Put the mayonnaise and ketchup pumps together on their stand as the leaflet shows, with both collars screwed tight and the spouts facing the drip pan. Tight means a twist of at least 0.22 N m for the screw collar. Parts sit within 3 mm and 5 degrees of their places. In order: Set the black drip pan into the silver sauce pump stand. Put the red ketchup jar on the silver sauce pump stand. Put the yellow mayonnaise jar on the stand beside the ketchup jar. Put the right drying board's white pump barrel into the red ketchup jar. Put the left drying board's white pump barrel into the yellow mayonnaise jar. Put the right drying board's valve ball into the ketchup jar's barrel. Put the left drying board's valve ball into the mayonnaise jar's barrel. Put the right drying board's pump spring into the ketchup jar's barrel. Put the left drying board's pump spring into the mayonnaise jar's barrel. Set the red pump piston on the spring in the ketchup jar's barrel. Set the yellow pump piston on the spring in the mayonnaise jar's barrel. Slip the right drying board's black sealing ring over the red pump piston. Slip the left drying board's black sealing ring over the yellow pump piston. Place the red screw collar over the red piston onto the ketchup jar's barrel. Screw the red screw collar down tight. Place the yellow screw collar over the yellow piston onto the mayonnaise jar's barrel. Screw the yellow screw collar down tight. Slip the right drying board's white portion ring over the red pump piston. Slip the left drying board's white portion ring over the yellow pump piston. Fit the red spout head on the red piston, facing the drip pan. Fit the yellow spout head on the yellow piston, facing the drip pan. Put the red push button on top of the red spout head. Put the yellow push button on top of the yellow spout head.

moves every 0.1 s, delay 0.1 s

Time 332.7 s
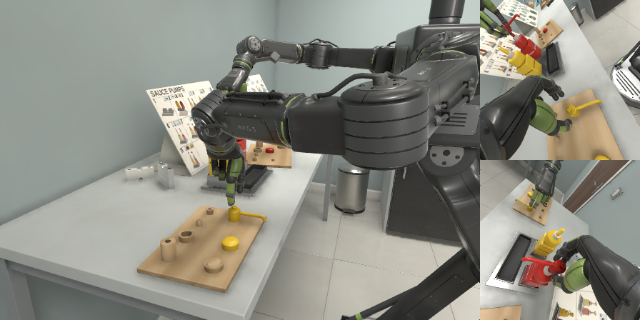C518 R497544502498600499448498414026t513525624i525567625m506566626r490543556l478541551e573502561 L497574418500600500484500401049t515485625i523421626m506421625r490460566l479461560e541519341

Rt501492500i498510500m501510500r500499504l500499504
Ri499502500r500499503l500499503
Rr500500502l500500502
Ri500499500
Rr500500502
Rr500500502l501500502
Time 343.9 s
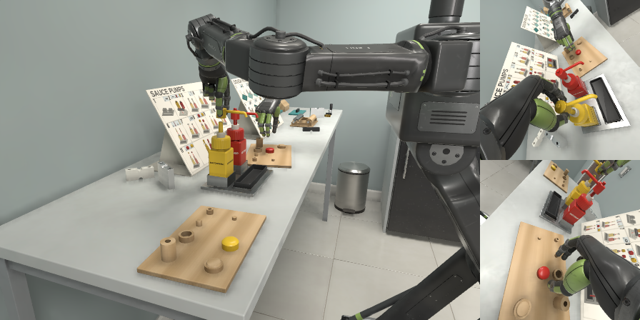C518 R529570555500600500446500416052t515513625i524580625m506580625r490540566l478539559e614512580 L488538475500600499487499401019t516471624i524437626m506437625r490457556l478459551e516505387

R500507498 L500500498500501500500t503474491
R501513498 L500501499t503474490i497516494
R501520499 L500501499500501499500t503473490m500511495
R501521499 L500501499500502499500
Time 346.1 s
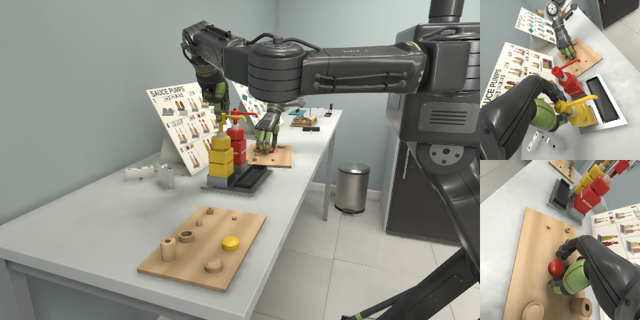C518 R529587555500600500446500416052t515513625i524580625m506580625r490540566l478539559e612518579 L487541475503600498482498402019t515471624i524437626m506437625r490457556l478459551e516507390

L501504498
L501504498
L501505498
L501505498
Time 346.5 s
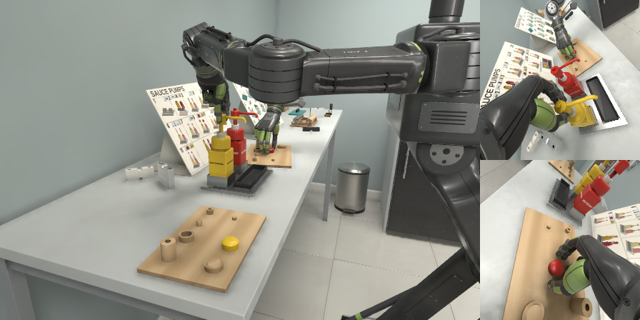C518 R529587555500600500446500416052t515513625i524580625m506580625r490540566l478539559e611518579 L487542475503600498482498402019t515471624i524437626m506437625r490457556l478459551e516508390

L501506498
L501506498
L501507498
L501508498
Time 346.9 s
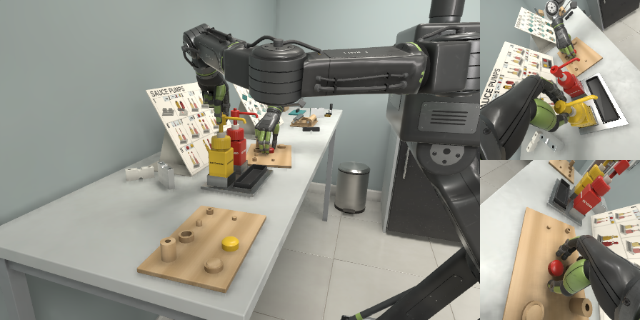C518 R529587555500600500446500416052t515513625i524580625m506580625r490540566l478539559e611518579 L487543475503600498482499402019t515471624i524437625m506437624r490457556l478459551e516508390

L501509498
L501509498
hold
hold
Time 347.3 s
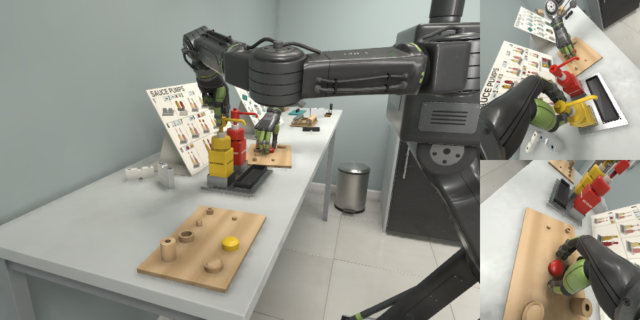C518 R529587555500600500446500416052t515513625i524580625m506580625r490540566l478539559e611518579 L487544475503600498482499402019t515471624i524438625m506437624r490457556l478459551e516509390

L502507498
hold
L501508498
hold
L501508498t504472490m500510497
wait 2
L501506498
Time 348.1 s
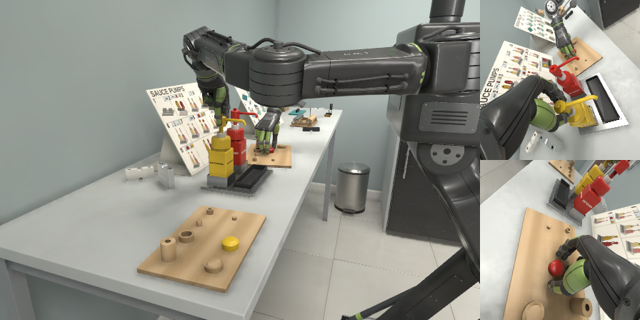C518 R529587555500600500446500416052t515513625i524580625m506580625r490540566l478539559e611518579 L487544475503600498482499402019t515471624i524438625m506437625r490457556l478459551e516509390

L501503498
L501500498
L501498498
L501497498
L501495498
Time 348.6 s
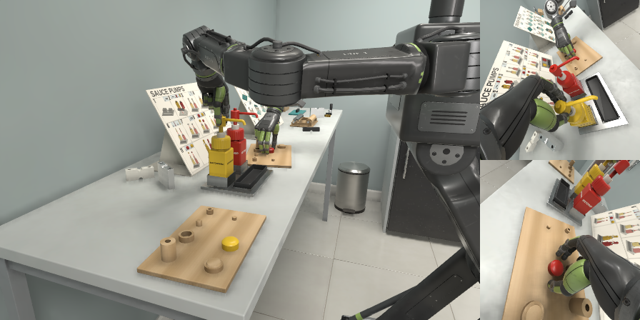C518 R529587555500600500446500416052t515513625i524580625m506580625r490540566l478539559e611518579 L487544475503600497482498402019t515471624i524437625m507437625r490457556l478459551e516509390

L501493498
L501493498
L501495498
L501496499
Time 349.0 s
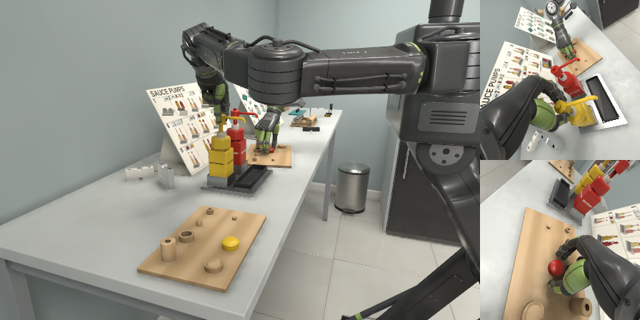C518 R529587555500600500446500416052t515513625i524580625m506580625r490540566l478539559e612518579 L487542475503600497482498402019t515471624i524437625m507437625r490457556l478459551e516508390

L501496499
L501495499
hold
hold
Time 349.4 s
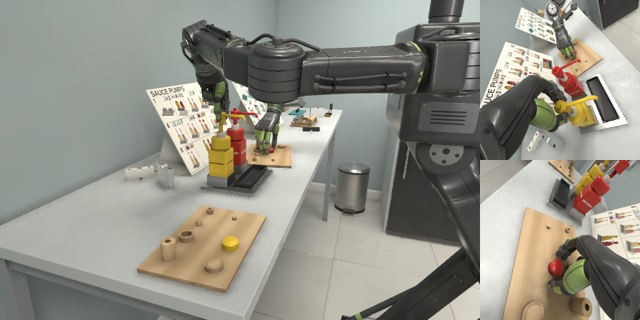C518 R529587555500600500446500416052t515513625i524580625m506580625r490540566l478539559e612518579 L487541475503600497482498402019t515471624i524437625m507437625r490457556l478459551e516507390

hold
L501499499
L501501499t505473489m499511495
L501502499500499500500
L501503499500498500500
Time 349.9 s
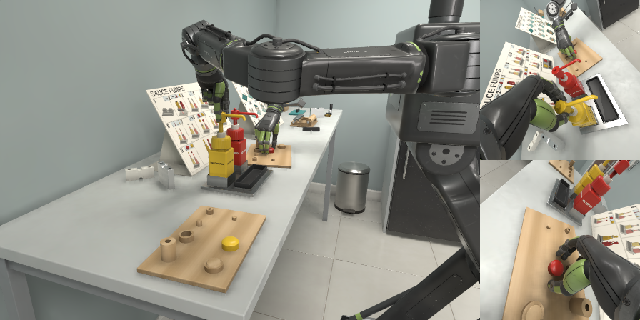C518 R529587555500600500446500416052t515513625i524580625m506580625r490540566l478539559e612518579 L487541475503600497482498402019t516471624i524437626m506437625r490457556l478459551e516507390

L501504498500498500500
L501504498501498500500
L501503498
L501502499500499500500
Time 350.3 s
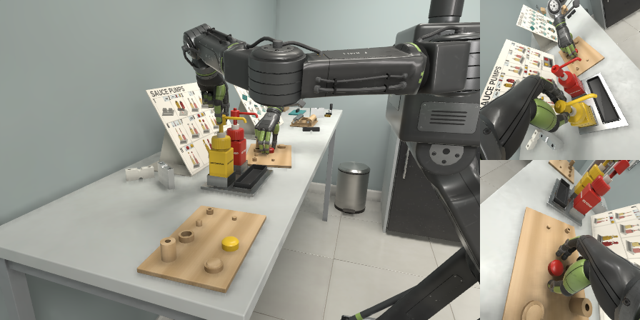C518 R529587555500600500446500416052t515513625i524580625m506580625r490540566l478539559e612518579 L487543475503600498485499401019t516471624i524437626m506437625r490457556l478459551e516509389

L501501499
L501501499
hold
hold
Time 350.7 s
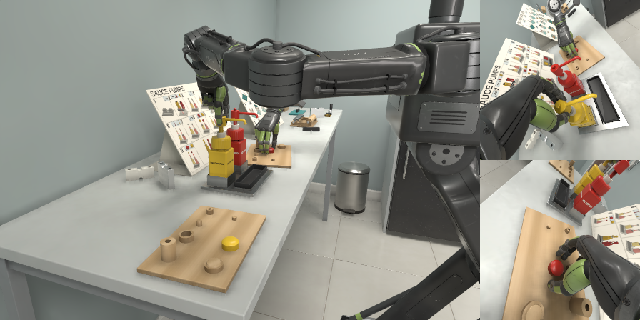C518 R529587555500600500446500416052t515513625i524580625m506580625r490540566l478539559e612518579 L487544475503600498485498401019t516471624i524437626m506437625r490457556l478459551e516509389

Lt503473490i497517494
hold
Lt502476492i497515495m500509497
Lt501482495i498512496m500506498r500499499
Lt501486496i499510497m500504499
Lt501489497i499509497m500503499
Lt501491498i499508498m500502500
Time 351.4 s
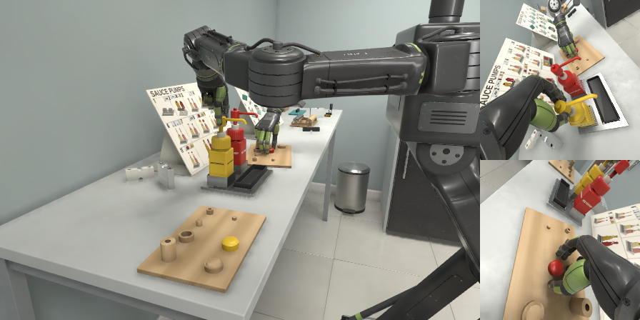C518 R529587555500600500446500416052t515513625i524580625m506580625r490540566l478539559e612518579 L487544475503600498485498401020t516472624i524437626m506437625r490457556l478459551e516509389

Lt500492498i498507498m500501500
Lt500493499i499506499
Lt500494499r500501501
Lt501495499i499504499l500500501
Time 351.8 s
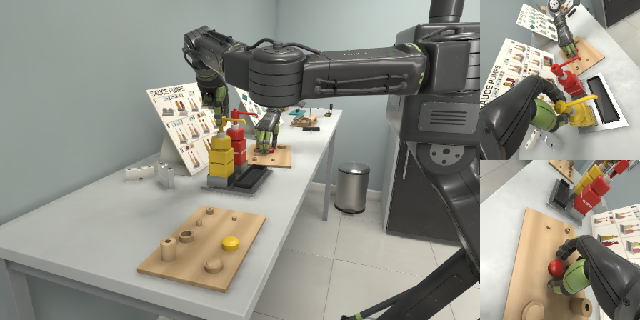C518 R529587555500600500446500416052t515513625i524580625m506580625r490540566l478539559e612518579 L487544475503600498485498401021t515473624i524437626m506436625r490457556l478459551e516509389

Lt500498500i500501500m500501500r500500501
Lt500500499i500499500m500499500r500499499l500500499
Lt500501500i500498500m500498500l500500499
hold
hold
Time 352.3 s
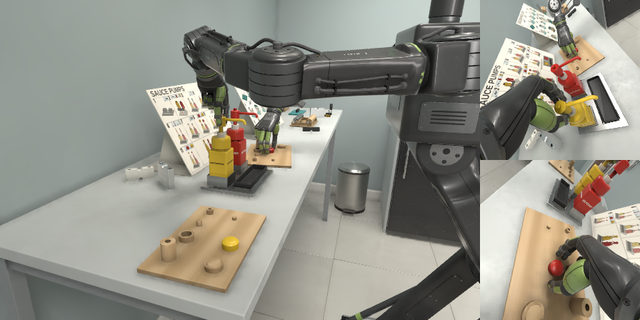C518 R529587555500600500446500416052t515513625i524580625m506580625r490540566l478539559e612518579 L487544475504600498485498401024t515474624i524435626m506435626r490457556l478459551e516509389

Lt500502500i500498500m500498500
hold
Lt500501500i500497500m500497500r500501501l501500501
Lt500499500r500502504l501502503
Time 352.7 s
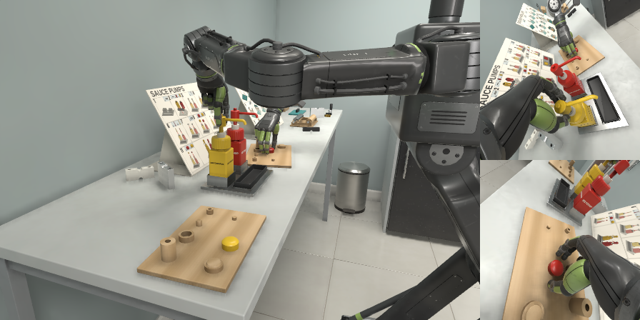C518 R529587555500600500446500416052t515513625i524580625m506580625r490540566l478539559e612518579 L487544475504600498485498401028t515476624i524433626m506433626r490457556l478459551e516509389

Lt500504500i500494499m500494500l501502505
Lt500509500i500490499m500490500r500502506l500501503
Lr500500504l500499504
Lr500500503l500500504
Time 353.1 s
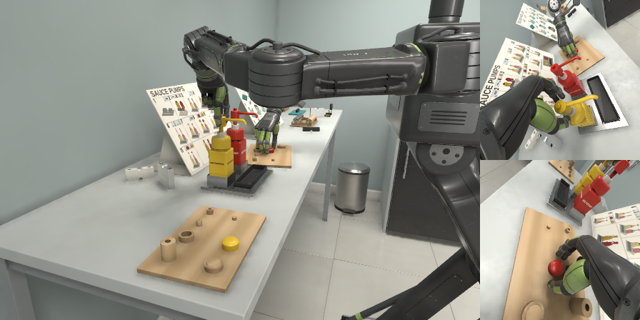C518 R529587555500600500446500416052t515513625i524580625m506580625r490540566l478539559e612518579 L487544475504600498485498401044t515482624i524424625m506423626r490459562l478460555e516509389

Lr500500502l501501504
Lr500500502
Lr500500502
Lr500500502
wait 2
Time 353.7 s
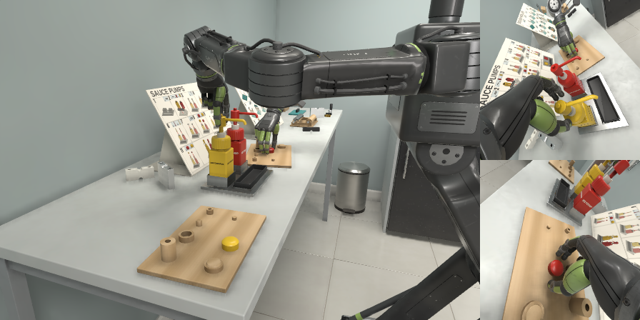C518 R529587555500600500446500416052t515513625i524580625m506580625r490540566l478539559e612518579 L487544475504600498485498401048t515485624i524422625m506422626r490459566l479461559e516509389

Rt500504500i500498500m500498500
Rt501512499i499495500m500495499r500500498l500500499
R502499499500499500500t500506500i500497500m500498500r499500500l501500500
Rt500499500i500499500r500500501
R501499499500500500500t499507500i500490500m500490500l500500501
Rt500510500i500488500m500488500
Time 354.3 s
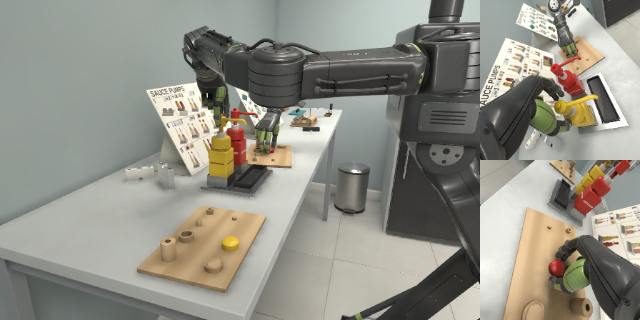C518 R530587555500600500447500415043t515519624i524577625m506578625r490540566l479539559e612518579 L487544475504600498485498401048t515485624i524422625m506422626r490459566l479461559e516509389

Rt500511500i500488500m500488500
Rt500505500i500493500m500488500
Rt501508498i499496499m500498499r500500499l501500499
Rt502518495i498493498m500495497r500500497l501500497
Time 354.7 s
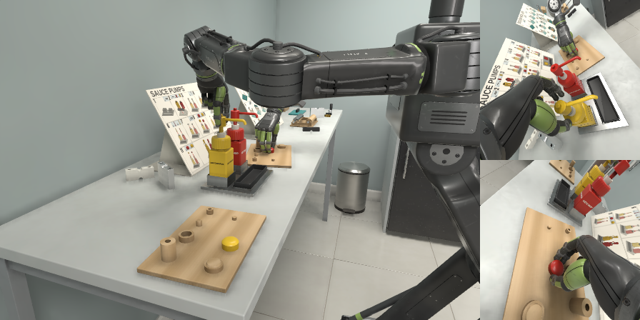C518 R529587555500600500447500415028t515524625i524567626m506566627r490540566l478539560e612518579 L487544475503600498485498401048t515485624i524422625m506422626r490459566l479461559e516509389

Rt503527491i498491496m499493495
R501499499t502524492r500500497
Rt502524492i499486496m499488496r500500497l500500498
Rl500500498
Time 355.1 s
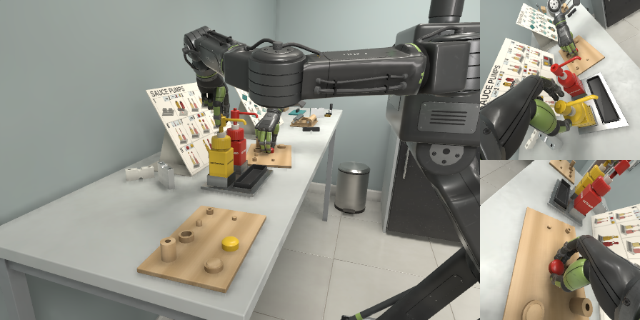C518 R530587555500600500447500415026t515527624i524568625m506568625r490540563l479539557e612518579 L487544475504600498485498401048t515485624i524422625m506422626r490459566l479461559e516509389

Rr500500497l500500498
Rr500500497l501501498
hold
Rr500501497l500501498 L501495498
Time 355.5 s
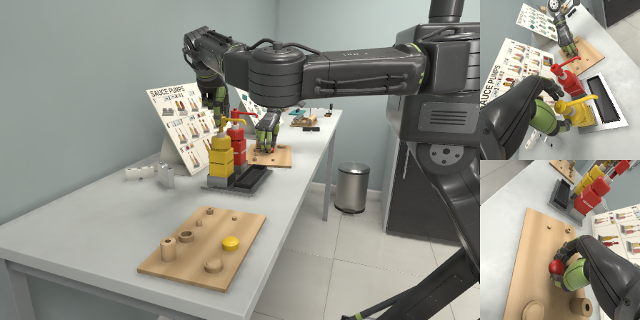C518 R530587555500600500447500415025t515527624i525567626m506567625r491540560l479540554e612518579 L487544475504600498485498401048t515485624i524422625m506422626r490459566l479461559e516509389

L501489498
L501482499e499488502
Rr499501499l500501499e497498500 L502476499
L502476495500500501500
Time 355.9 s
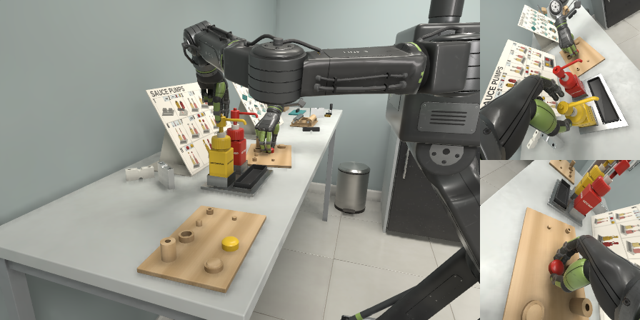C518 R529587555500600500447500415026t515527624i525567626m506567625r491541557l479541552e612518579 L487539475503600498485498401048t515485624i524422625m506422626r490459566l479461559e516505389

L501479487
Rr500501499l500501499 L501488474501502500500t500501500i500499500m500499500
L502494460501503501500
L502500451501504501500t500502500i500499500m500499500
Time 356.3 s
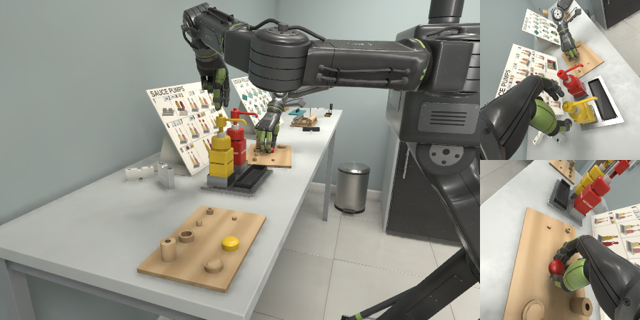C518 R530587555500600500447500415025t515527624i525567625m506567625r490542556l478542551e611517579 L488532468502600499484499401048t515485624i524421625m506421626r490459566l479461559e517503381

L503502449501504501500t500501500m500499500
L504504450501504501500t500501500i500499500
L505505450501503501500
L505508451500503500500e517506465
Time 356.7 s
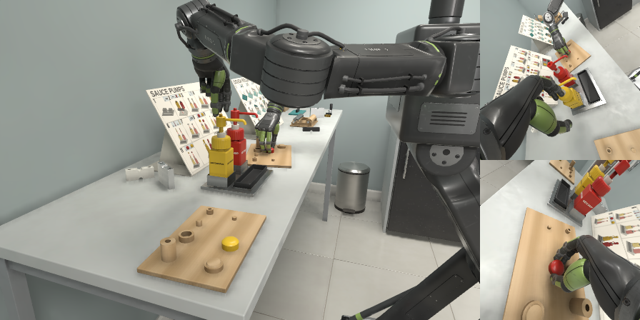C518 R529587555500600500447500415025t515527624i525567625m506567625r490542556l478542551e611517579 L488533446500600500478500402051t515486624i524421625m506420626r490459566l479461559e523507364

L505513453e518503467
L505516455500502500500
L506516454500502500500
L507515455500502500500
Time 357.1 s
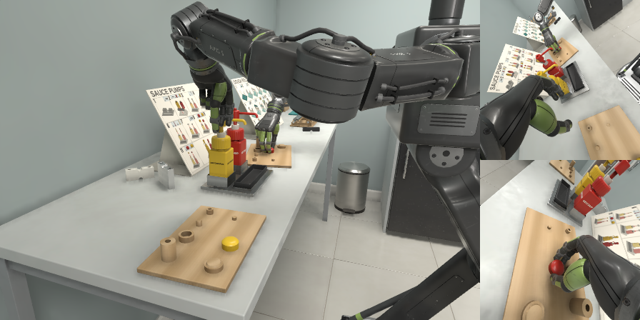C518 R530587555500600500447500415025t515527624i525567625m506567625r490542556l478542551e611518579 L490538429500600501476500403051t515486624i524420625m506420626r490459566l479461559e530509353

L506516456500502500500
R501498500 L507516455
R501496500 L508517453499502499500
R501494500 L507518455
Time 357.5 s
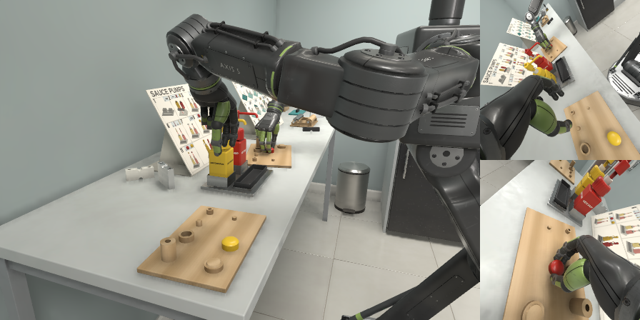C518 R530587555500600500447500415025t515527624i525567625m506567625r490542556l478542551e612517580 L493546407499600501473501404051t515486624i524420625m506420626r490459566l479461559e542511339

R501493499 L506519460500502500500
R501493499 L505522469
R501492500 L504527481e508500494
R501490501 L502529492
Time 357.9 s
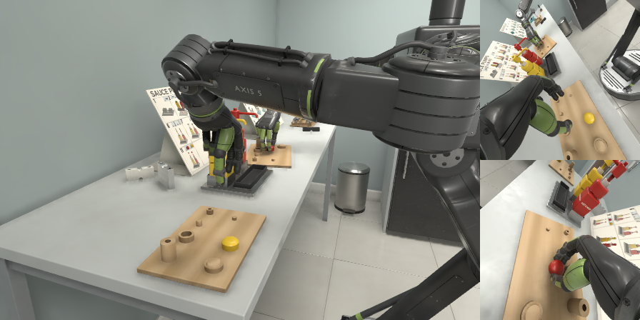C518 R530584555500600500447500415025t515527624i525567625m506567625r490542556l478542551e612516580 L495556391500600501471501404051t515486624i524420625m506420626r490459566l479461559e549512333

R500488500 L501530497
R500489500 L502528499
R501488500 L502520500
R502491500 L501511500
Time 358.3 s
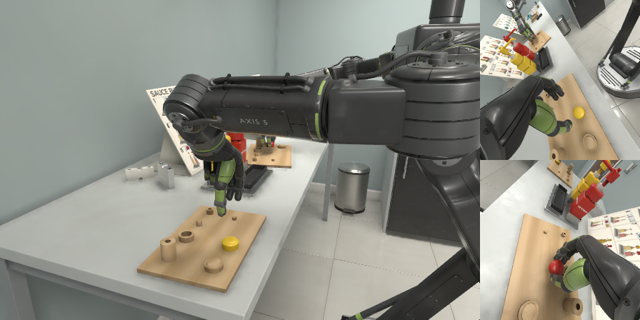C518 R529580555500600500447500415025t515527624i525567625m506567625r490542556l478542551e613515580 L495568390500600500470500404051t515486624i524420625m506420626r490459566l479461559e550514333

R501495500 L501504500
hold
hold
hold
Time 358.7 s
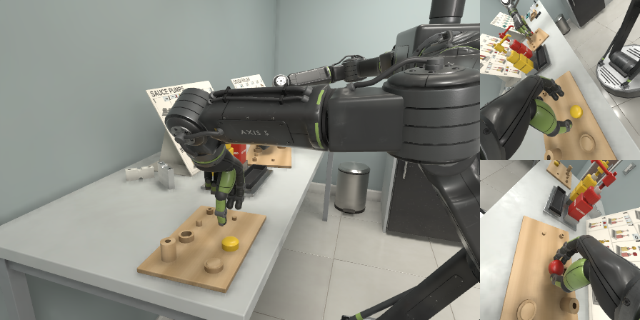C518 R529578555500600500447500415025t515527624i525567625m506567625r490542556l478542551e613514580 L495570390500600500471500404051t515486624i524420625m506420626r490459566l479461559e550515333

Rt501523493i497486496m501488495r500501500
hold
R502499500 L501498501
hold
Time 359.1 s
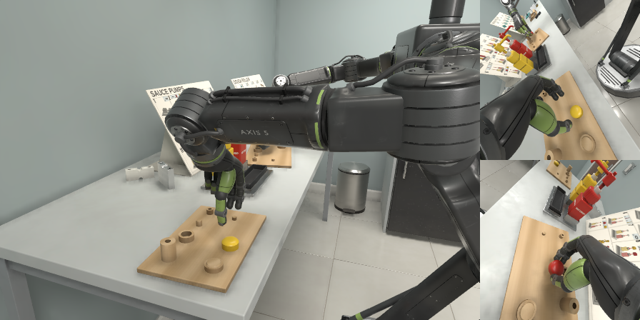C518 R530578555500600500447500415026t514526625i524566625m507567625r490543556l478542551e613514580 L495570390500600500471500404051t515486624i524420625m506420626r490459566l479461559e550515333

hold
hold
R499494498500501500500
R498486496500502500500
R496477493500504500500
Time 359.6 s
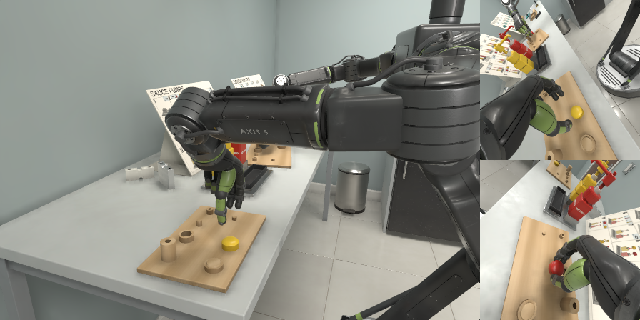C518 R529577555500600500446500416026t514526625i524566625m507567625r490543556l478542551e613514580 L495570390500600500471500404051t515486624i524420625m506420626r490459566l479461559e549515333

R495471490500505500500
R493465488500506500500t503525492i498488496m499489496
R492463488500506500500
R492463488500506500500e495486500
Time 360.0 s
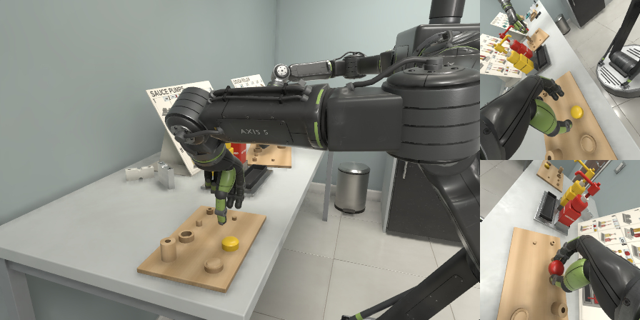C518 R526564551500600500440500420025t514526625i524566625m507567625r490543556l478542551e612510580 L495570390500600500471500404051t515486624i524420625m506420626r490459566l479461559e549515333

R493464488500506500500
R494465487500506500500
R493466484500506500500
R491467481500507500500
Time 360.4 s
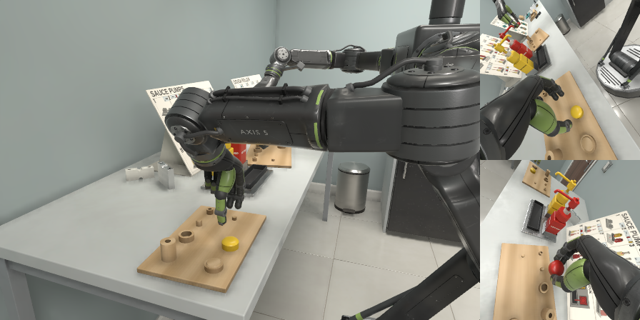C518 R523549545500600500433500426025t514526625i524566625m507567625r490543556l478542551e610505580 L495570390500600500471500404051t515486624i524420625m506420626r490459566l479461559e549515333

R488468478500507500500
R486473476500509500500
R484477473500510500500
R484482470501511500500e477484491
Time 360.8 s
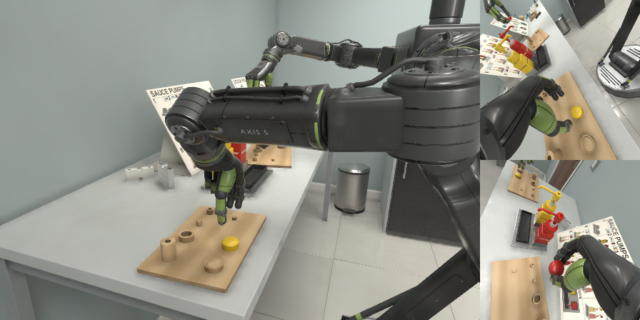C518 R517537535501600500424500435025t514526625i524566625m507567625r490543556l478542551e602500578 L495570390500600500471500404051t515486624i524420625m506420626r490459566l479461559e549515333

R484487469501511499500
R483491468501510499500t504525493
R482494467501510500500
R481493467501510500500
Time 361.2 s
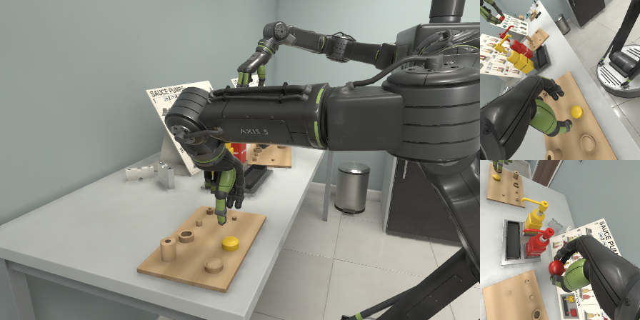C518 R509532522502600501415503447025t515526625i524566625m507567625r490543556l478542551e591494572 L495570390500600500471500404051t515486624i524420625m506420626r490459566l479461559e549514333

R482493468501510500500e471486480
R485496472501509500500e475488481
R487498476501507500500e479492483
R490502481e483497486
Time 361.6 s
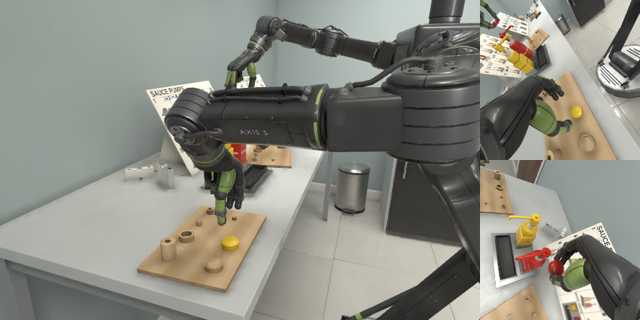C518 R501530509503600503409504460025t516526625i524566625m507567625r490543556l478542551e580489564 L495570390500600501471500404051t515486624i524420625m506420626r490459566l479461559e550514333

R492505484e486500488
R494505487
R496503489
R499501494
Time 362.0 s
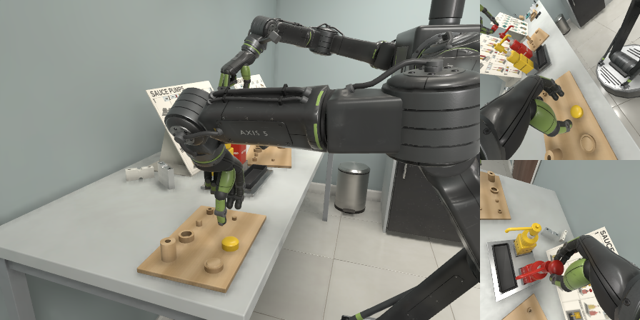C518 R497532502503600503408504461025t516526625i524566625m507567625r490543556l478542551e575489560 L495570390500600500471500404051t515486624i524420625m506420626r490459566l479461559e550515333

hold
hold
hold
hold
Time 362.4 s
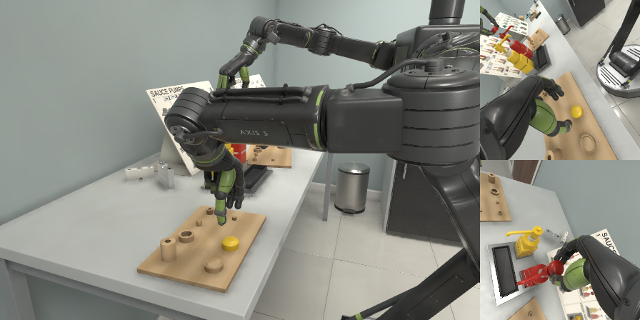C518 R497533501503600503408504461025t516526625i524566625m507567625r490543556l478542551e575490560 L495570390500600501471500404051t515486624i524420625m506420626r490459566l479461559e550515333

hold
R501499501
R501498502
hold
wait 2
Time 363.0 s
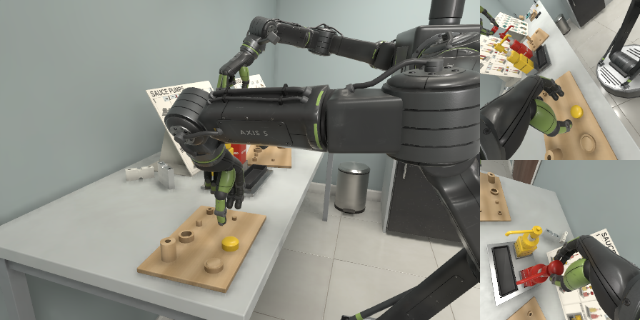C518 R497532501503600503408504461025t516526625i524566625m507567625r490543556l478542551e575490560 L495570390500600501471500404051t515486624i524420625m506420626r490459566l479461559e550515333

R502501501
R501503502501500499500t502525492
R501504502
R501503501501500499500
R502502501501500499500
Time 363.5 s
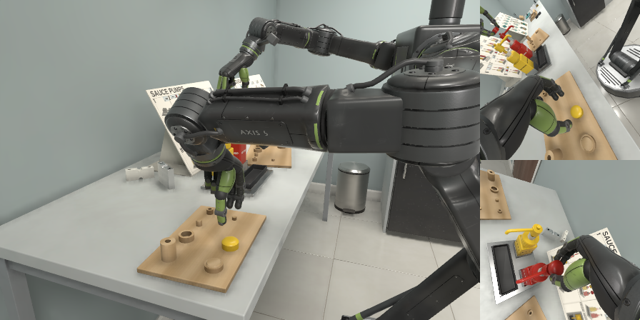C518 R497534501504600504408506461025t515526625i524566625m507567625r490543556l478542551e574490560 L495570390500600501471500404051t515486624i524420625m506420626r490459566l479461559e550515333

R501502501502500499500
R501501501501500499500
hold
hold
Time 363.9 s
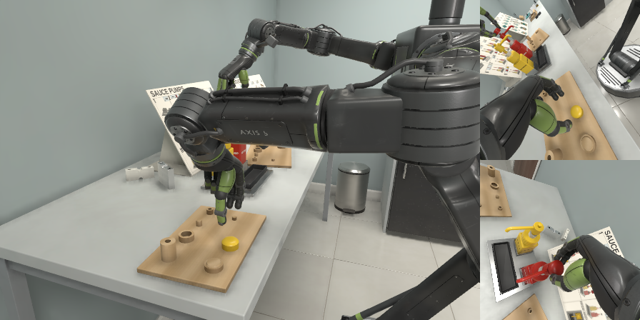C518 R497535502506600506408508461025t515526625i524566625m507567625r490543556l478542551e573490559 L495570390500600501471500404051t515486624i524420625m506420626r490459566l479461559e550515333

R502499500
R502500500
R502501500
R502502500
R502502500
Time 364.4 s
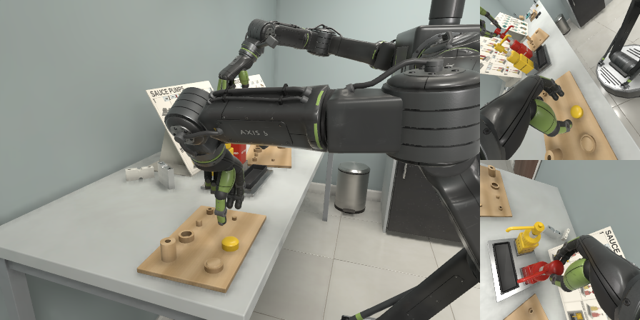C518 R497535501506600506408508461025t515526625i524566625m507567625r490543556l478542551e573490559 L495570390500600501471500404051t515486624i524420625m506420626r490459566l479461559e550515333

R501502501
R501502501
R501502500
R502501500
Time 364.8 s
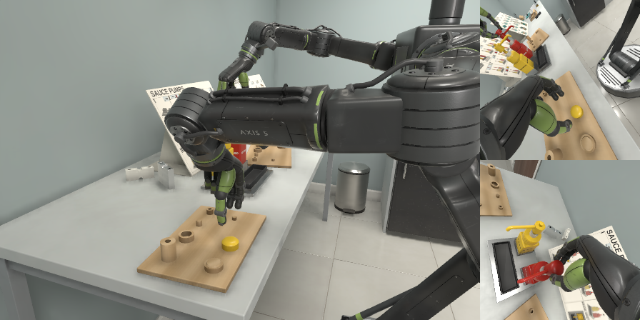C518 R497537501506600506408508461025t515526625i524566625m507567625r490543556l478542551e573491559 L495570390500600501471500404051t515486624i524420625m506420626r490459566l479461559e550515333

R502501501
hold
hold
hold
